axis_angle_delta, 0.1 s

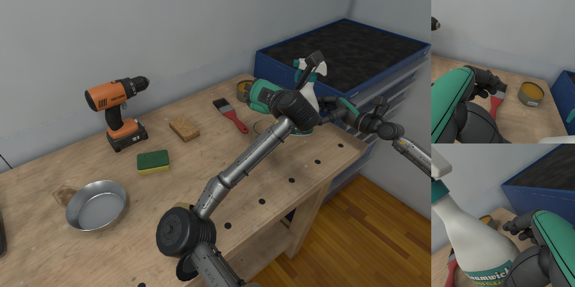R 761 114 99, 10 94 -34, 99 -5 14, 96, tips 15 -10 123, 21 103 125, 4 105 125, -13 103 122, -27 99 105. L 657 259 222, 75 -29 -59, -42 -90 -9, 90, tips 15 6 124, 21 -99 125, 4 -99 125, -12 -100 122, -28 -99 105. Camera 45 318 615, 71 12 -70, 15 -99 -2

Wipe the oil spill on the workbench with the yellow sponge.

right position: -0.6 -3.4 1.2; rotation: 0.41 0.32 0.85 0.2; thumb: 0.0 -0.2 -0.1; index: 0.0 0.3 -0.1; middle: 0.0 0.1 0.0; ring: 0.0 0.4 0.0; little: -0.1 0.6 -0.2
left position: -1.5 4.7 -1.3; rotation: 0.56 0.63 -0.55 9.1; gripper: 9.0; thumb: 0.0 0.0 0.0; middle: 0.0 0.0 0.0; ring: 0.0 0.0 0.0; little: 0.0 0.0 0.0
